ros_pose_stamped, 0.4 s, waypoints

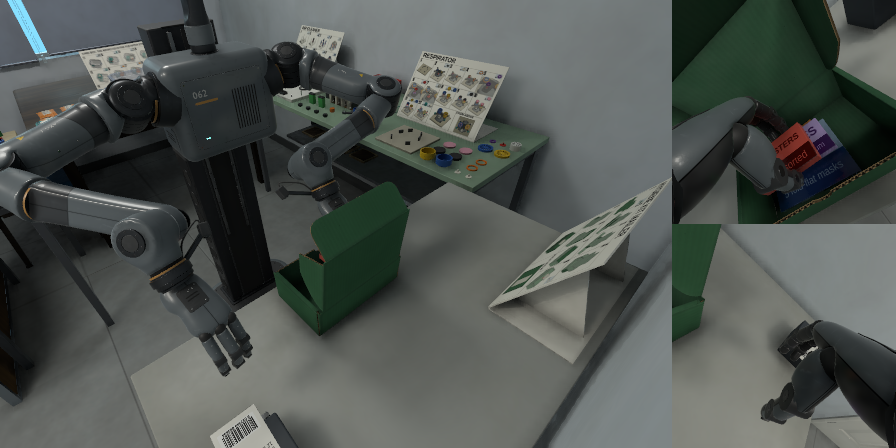R 604 -299 928, 0 0 -100, 99 16 0, 77, tips 17 0 124, 28 93 125, 6 94 125, -17 93 121. L 543 15 896, -1 0 -100, -100 -1 1, 54, tips 17 -10 123, 27 -81 125, 6 -81 125, -16 -80 121. Base. Camera 1012 -360 1458, -62 48 -62, 64 77 -4
right_pose: {position: {x: 0.6043, y: -0.2985, z: 0.9282}, orientation: {x: -0.649, y: -0.761, z: -0.001, w: 0.002}}
right_gripper: {position: 0.0766}
right_thumb: {thumb_x: 0.0167, thumb_y: 0.0002, thumb_z: 0.1236}
right_index: {index_x: 0.0278, index_y: 0.0930, index_z: 0.1250}
right_middle: {middle_x: 0.0056, middle_y: 0.0935, middle_z: 0.1250}
right_ring: {ring_x: -0.0168, ring_y: 0.0934, ring_z: 0.1212}
left_pose: {position: {x: 0.5427, y: 0.0151, z: 0.8955}, orientation: {x: 0.709, y: -0.705, z: -0.006, w: 0.003}}
left_gripper: {position: 0.0544}
left_thumb: {thumb_x: 0.0171, thumb_y: -0.0100, thumb_z: 0.1235}
left_index: {index_x: 0.0267, index_y: -0.0811, index_z: 0.1246}
left_middle: {middle_x: 0.0056, middle_y: -0.0807, middle_z: 0.1245}
left_ring: {ring_x: -0.0156, ring_y: -0.0801, ring_z: 0.1212}
base: {forward: 0.0000, left: 0.0000, turn_left: 0.000}

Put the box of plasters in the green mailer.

right_pose: {position: {x: 0.6037, y: -0.2979, z: 0.9290}, orientation: {x: -0.649, y: -0.761, z: -0.001, w: 0.002}}
right_gripper: {position: 0.0773}
right_thumb: {thumb_x: 0.0168, thumb_y: -0.0008, thumb_z: 0.1235}
right_index: {index_x: 0.0281, index_y: 0.0931, index_z: 0.1250}
right_middle: {middle_x: 0.0056, middle_y: 0.0937, middle_z: 0.1250}
right_ring: {ring_x: -0.0171, ring_y: 0.0935, ring_z: 0.1212}
left_pose: {position: {x: 0.5611, y: 0.0068, z: 0.8613}, orientation: {x: 0.714, y: -0.700, z: -0.002, w: 0.000}}
left_gripper: {position: 0.0397}
left_thumb: {thumb_x: 0.0180, thumb_y: -0.0267, thumb_z: 0.1217}
left_index: {index_x: 0.0257, index_y: -0.0715, index_z: 0.1237}
left_middle: {middle_x: 0.0056, middle_y: -0.0753, middle_z: 0.1235}
left_ring: {ring_x: -0.0156, ring_y: -0.0776, ring_z: 0.1211}
base: {forward: -0.0001, left: 0.0000, turn_left: 0.000}
